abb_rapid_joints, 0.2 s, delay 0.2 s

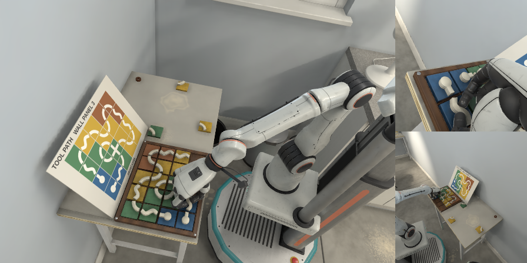R joints -41 -13 130 6 27 -22, 396 350 18, 2 5 -100, 68 73 5, 2, tips 24 49 154, 26 81 156, 9 64 90, -14 60 80, -31 59 72. Torso joints 281. Base. Camera 312 756 930, 14 -62 -77, -93 -35 11
MoveAbsJ [-41.1,-13.1,130.4,5.5,27.3,-22.2], vmax, fine, tool0;
g_MoveTo 1.7;
Set_thumb [23.9,49.2,154.2];
Set_index [25.9,80.8,156.5];
Set_middle [9.2,63.7,89.6];
Set_ring [-14.0,60.1,79.6];
Set_little [-31.0,59.2,72.1];
Set_torso [281.2];
Set_base [0.0,0.0,0.0];

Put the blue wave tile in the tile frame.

MoveAbsJ [-41.1,-13.1,130.4,5.6,27.2,-22.2], vmax, fine, tool0;
g_MoveTo 7.8;
Set_thumb [23.9,44.9,154.1];
Set_index [24.9,84.4,156.5];
Set_middle [9.2,63.1,89.9];
Set_ring [-14.2,60.5,79.5];
Set_little [-30.3,58.9,72.4];
Set_base [0.2,0.1,0.0];
